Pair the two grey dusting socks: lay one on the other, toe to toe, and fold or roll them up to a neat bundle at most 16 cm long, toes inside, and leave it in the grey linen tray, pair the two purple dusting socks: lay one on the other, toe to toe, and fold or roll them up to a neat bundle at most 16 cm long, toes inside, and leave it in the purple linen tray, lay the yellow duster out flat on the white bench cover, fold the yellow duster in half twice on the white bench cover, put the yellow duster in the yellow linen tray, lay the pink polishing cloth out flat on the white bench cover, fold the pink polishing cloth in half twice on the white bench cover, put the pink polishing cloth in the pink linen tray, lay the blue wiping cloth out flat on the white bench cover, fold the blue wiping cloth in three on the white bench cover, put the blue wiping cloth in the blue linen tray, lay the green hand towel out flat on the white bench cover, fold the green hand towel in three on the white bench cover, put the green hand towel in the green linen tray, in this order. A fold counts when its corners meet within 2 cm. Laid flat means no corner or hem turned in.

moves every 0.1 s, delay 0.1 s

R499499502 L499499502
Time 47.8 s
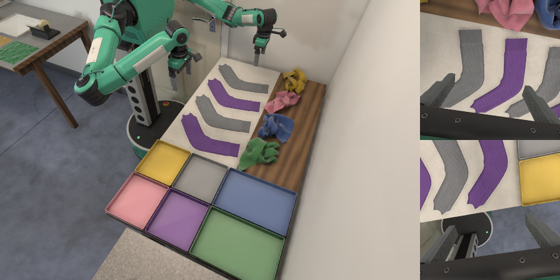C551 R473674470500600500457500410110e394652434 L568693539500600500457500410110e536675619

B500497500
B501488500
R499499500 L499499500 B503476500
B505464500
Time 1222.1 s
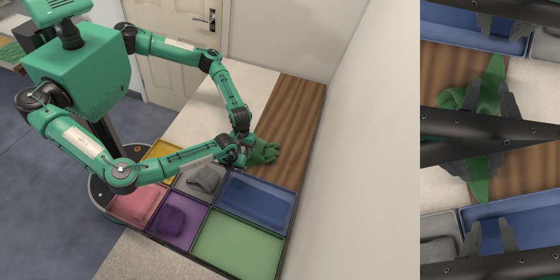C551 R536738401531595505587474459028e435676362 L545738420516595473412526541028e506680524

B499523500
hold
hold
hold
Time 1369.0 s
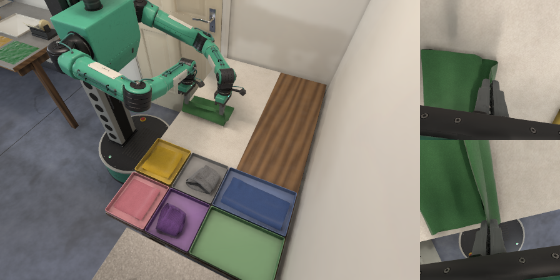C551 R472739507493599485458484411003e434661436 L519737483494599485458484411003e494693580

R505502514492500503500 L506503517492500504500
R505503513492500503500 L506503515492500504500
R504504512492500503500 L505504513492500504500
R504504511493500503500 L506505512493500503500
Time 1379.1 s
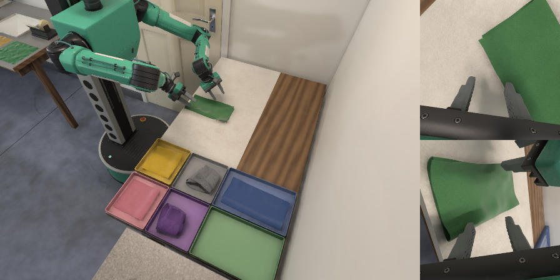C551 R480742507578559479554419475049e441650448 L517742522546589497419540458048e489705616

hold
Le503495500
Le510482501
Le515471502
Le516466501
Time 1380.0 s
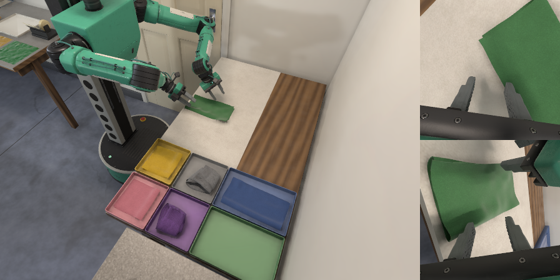C551 R480742507578559479554419475049e441650448 L517742522546589497419541458048e497688616

Le510465493
Le509467492
hold
hold
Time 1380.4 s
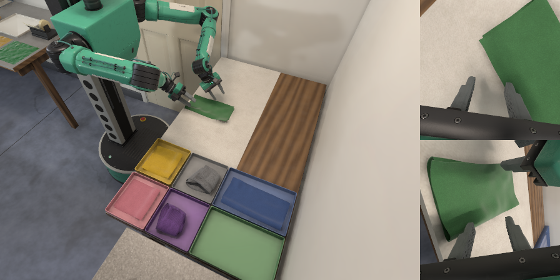C551 R480742507578559479554419475049e441650448 L517742522546589497419541458048e502672614

hold
hold
L491498502501507496500
L484497503502514492500e500495505
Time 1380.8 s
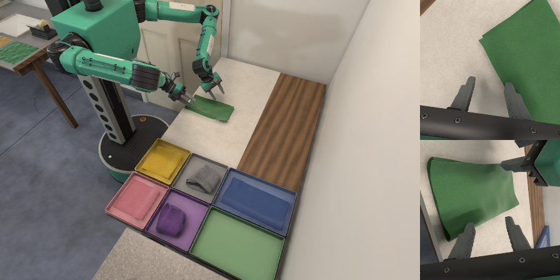C551 R480742507578559479553419475049e441650448 L517742522546589497419541458048e502672614

L481497504502516490500
L482498504502516490500
L481499504503516490500
L482498504503516490504
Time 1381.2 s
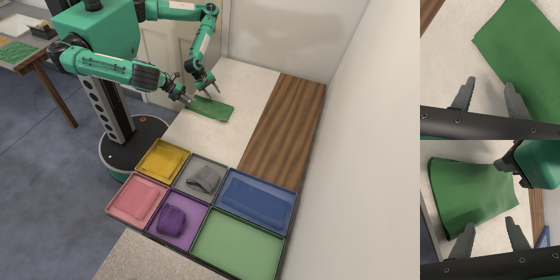C551 R480742507578559479553419475049e441650448 L509741524556582488418553479048e501670617

L482498505502515490500
L482498505502515491500
L482499505502515491497
L483500504502514491500e499498504
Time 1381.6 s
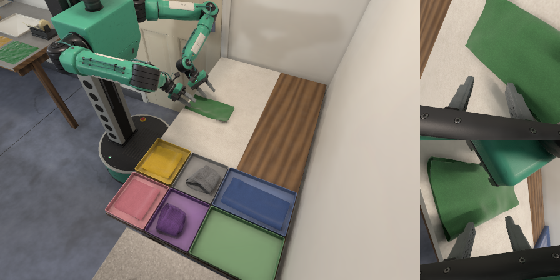C551 R480742507578559479554419475049e441650448 L502740526563574477424565499051e501670621

L483501504502513492500
L484500504502513492500
L484501504502512492500
L485500504502511493500
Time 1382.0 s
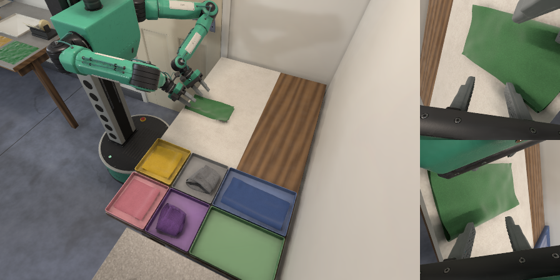C551 R480742507578559479554419475049e441650448 L496741528566568467432572513049e500670622

L486502503502511493504
L489503503501510494500
L492502502501507496500
hold
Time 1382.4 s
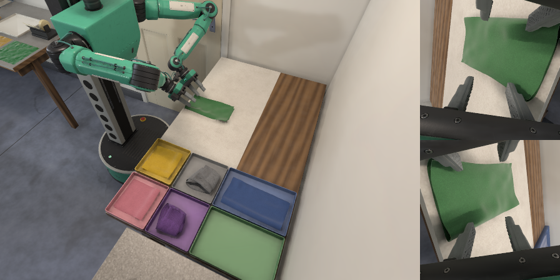C551 R480742507578559479554419475049e441650448 L491742530566562458444578526053e499672625

L499499499
hold
hold
L499499500500500500503
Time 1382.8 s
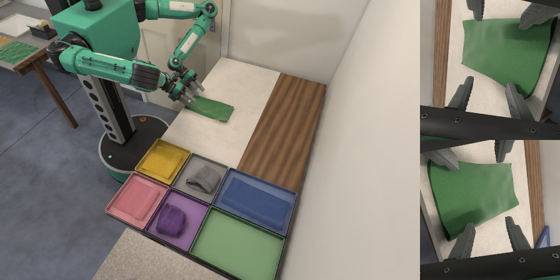C551 R480742507578559479554419475049e441650448 L490742530566561457445579527053e499672625

hold
L499499500500500500494
hold
L499500499
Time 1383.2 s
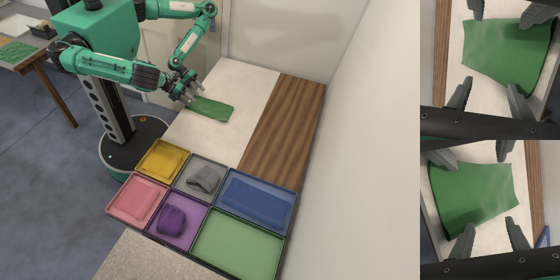C551 R480742507578559479554419475049e441650448 L490742530566561457444579527050e499671625

R498503500e499507497 L498503499
R498507500e498515495 L498506499
R497509500e497520493 L498509499e501504495
R497509500e497518494 L497509499
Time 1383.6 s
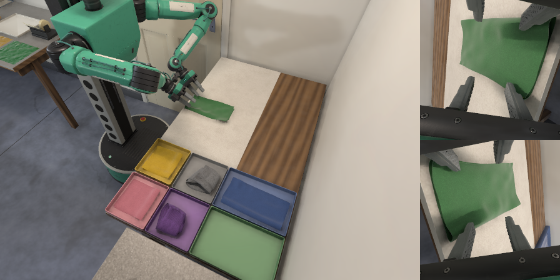C551 R480743507578559479554419475049e441653447 L490744529566561457444579527050e499673624

R497508500e498515498 L497508499
R498506501 L497505500
R497504501 L497503501
R496501501 L495501501
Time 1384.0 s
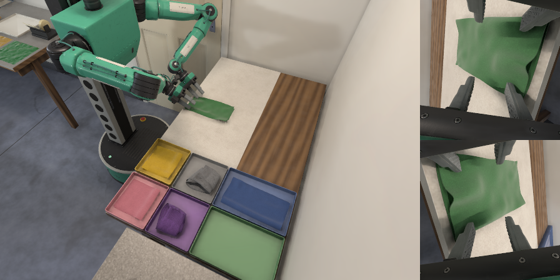C551 R479747508578558479553419475049e440659446 L490747529566561457445579527049e499674623

R494500501 L494501502
R493500502500500500500 L493501503
R492500503 L492501504
R491500503 L491501504
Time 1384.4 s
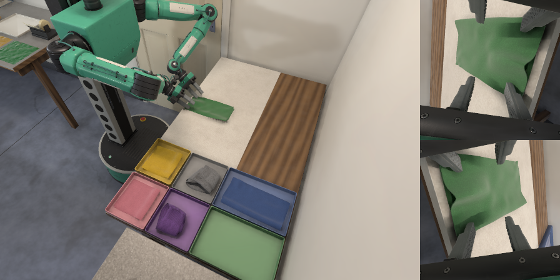C551 R478747508579558479553419475049e440659446 L488747530567561457445579526049e499675623

L493501503
hold
R498500500 L497501501
hold
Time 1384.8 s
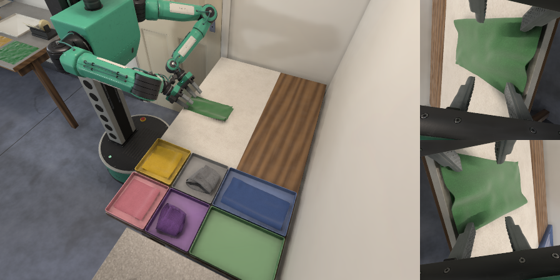C551 R476747509579558479553419475049e440660446 L487747531567561457445579526049e499676623

hold
L498498500
L499494501
L504492502
L508493503
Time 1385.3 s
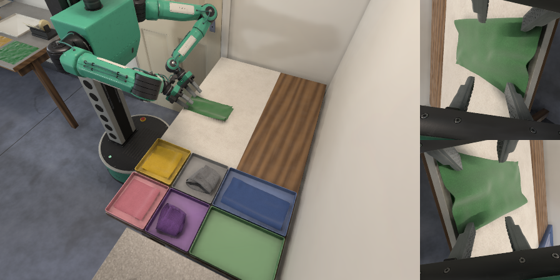C551 R476747509579558479553419475049e440660446 L487746531566561457444579527050e499675624

L511497504
L511501504
L506505502
L501506500
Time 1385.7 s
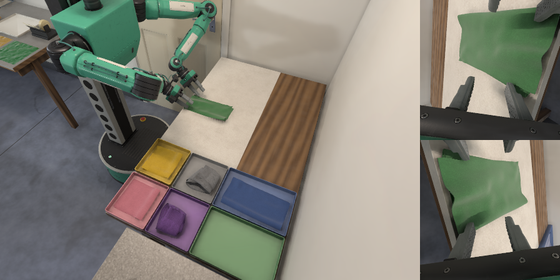C551 R476747509579558479553419475049e440660446 L491746533566561457444579527050e498672628

L498506500
L497504500
L496502501
L495501501
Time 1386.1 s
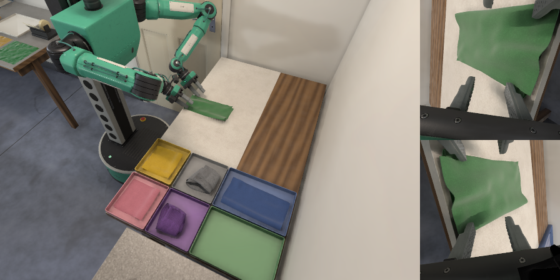C551 R476747509579558479553419475049e440660446 L491748533566561457445579526049e498674628

L494501502
L493501502e501500497
L494501502
hold
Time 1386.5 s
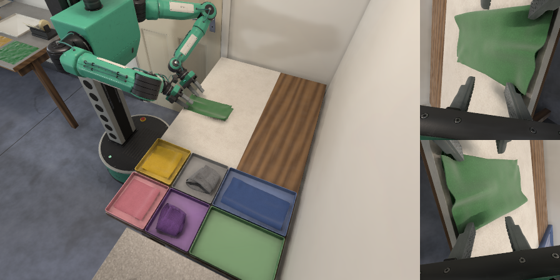C551 R476747509579558479553419475048e440660446 L490747533567561457445579526049e498674628

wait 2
L499501500
L501501499
L503500498
L504500497
